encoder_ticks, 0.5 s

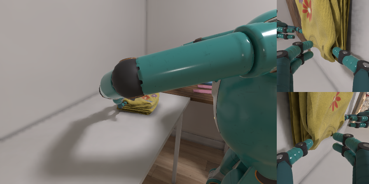R joints 70 51 -78 51 -25 62 64, 581 -177 880, 9 84 -54, -24 54 81, 38, tips 0 -28 145, 12 27 147, -12 27 147. L joints 74 44 -85 73 -29 30 85, 560 12 872, 17 -83 -53, 10 55 -83, 37, tips 0 28 146, 12 -26 146, -12 -26 147. Torso joints 486. Base. Camera 118 694 1229, 44 -82 -37, -88 -48 -1
2840,2624,1165,2633,1759,2756,2782,38,0,-28,145,12,27,147,-12,27,147,2891,2554,1082,2878,1722,2395,3018,37,0,28,146,12,-26,146,-12,-26,147,486,0,0,2048

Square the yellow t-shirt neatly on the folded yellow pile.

2833,2665,1164,2688,1774,2742,2777,57,0,-41,146,12,39,147,-12,39,147,2867,2589,1106,2912,1733,2404,2995,72,0,46,146,12,-45,147,-12,-45,147,486,0,0,2048
